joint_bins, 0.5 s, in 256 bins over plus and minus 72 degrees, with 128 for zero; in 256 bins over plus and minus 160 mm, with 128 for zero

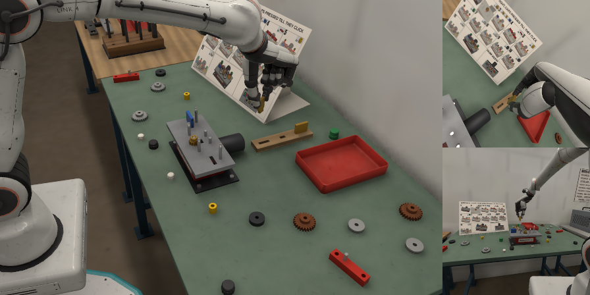R joints -11 13 95 13 47 -55, 664 198 165, 1 -1 -100, 78 63 0, 8, tips 21 46 177, 22 85 178, 10 64 89, -15 61 79, -31 59 72. Torso joints 392. Base. Camera 358 -676 755, 17 75 -64, 98 -22 0

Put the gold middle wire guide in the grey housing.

134 123 133 139 150 79 0 128 128 128 128 128 128 128 128 128 128 128 128 128 128 128 128 128 128 128
